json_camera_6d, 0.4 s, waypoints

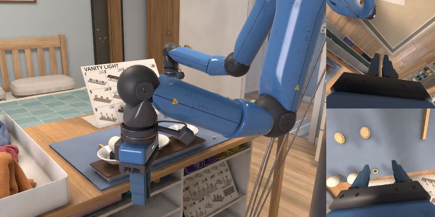R 32 -39 1424, 0 95 30, -76 19 -62, 62. L -44 173 615, 0 95 31, -25 30 -92, 14. Base. Camera 1319, 0 -95 -31
{"right": {"position": [0.032, -0.039, 1.424], "rotation": [0.646, 0.232, -0.727, -0.763, 0.191, -0.617], "gripper": 0.062}, "left": {"position": [-0.044, 0.173, 0.615], "rotation": [0.969, 0.077, -0.233, -0.245, 0.301, -0.922], "gripper": 0.014}, "base": [0.000, 0.000, 0.000]}

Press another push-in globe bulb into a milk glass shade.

{"right": {"position": [0.093, -0.063, 1.574], "rotation": [0.645, 0.237, -0.726, -0.764, 0.196, -0.615], "gripper": 0.062}, "left": {"position": [-0.044, 0.173, 0.615], "rotation": [0.969, 0.076, -0.233, -0.245, 0.300, -0.922], "gripper": 0.014}, "base": [0.000, 0.000, 0.000]}
